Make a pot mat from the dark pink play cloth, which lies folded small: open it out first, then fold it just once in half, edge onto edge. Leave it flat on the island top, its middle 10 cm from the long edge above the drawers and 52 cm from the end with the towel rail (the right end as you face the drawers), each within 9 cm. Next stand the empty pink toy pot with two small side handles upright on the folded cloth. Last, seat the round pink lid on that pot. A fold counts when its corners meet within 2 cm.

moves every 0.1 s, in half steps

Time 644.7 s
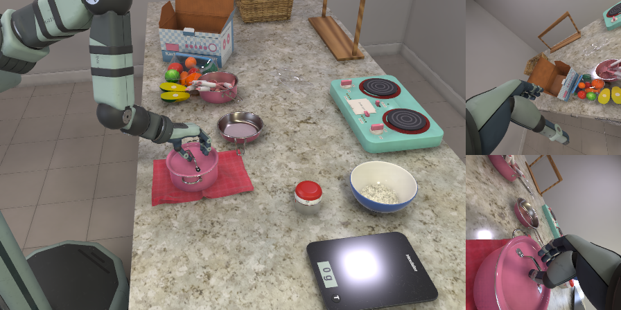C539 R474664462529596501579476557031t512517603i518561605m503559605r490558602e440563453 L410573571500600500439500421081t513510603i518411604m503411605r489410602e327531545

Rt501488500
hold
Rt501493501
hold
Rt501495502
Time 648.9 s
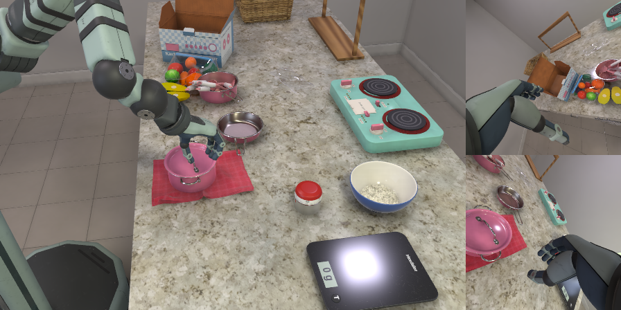C539 R480639429500600500584500554030t513518605i518561605m503560606r490561602e434552453 L410573571500600500439500421081t513510603i518411604m503411605r489410602e327531545

done
